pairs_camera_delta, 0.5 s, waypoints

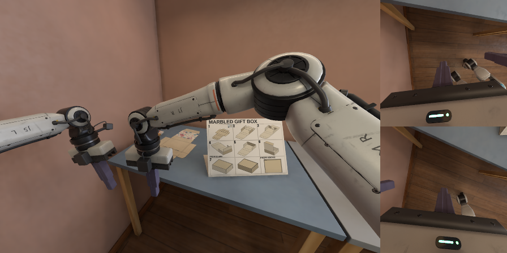R -120 221 433, 0 92 38, 99 6 -14, 0. L -283 210 457, 21 91 35, 97 -13 -22, 0. Base. Camera 492, 0 -92 -38

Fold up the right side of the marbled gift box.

R: position x=+0 y=+0 z=+1 rotation rx=-0.2 ry=+0.0 rz=+0.0 | L: position x=+1 y=+0 z=+2 rotation rx=-0.2 ry=+0.0 rz=+0.1 grip=+1 | base forward=+67 left=-5 turn_left=-9.8
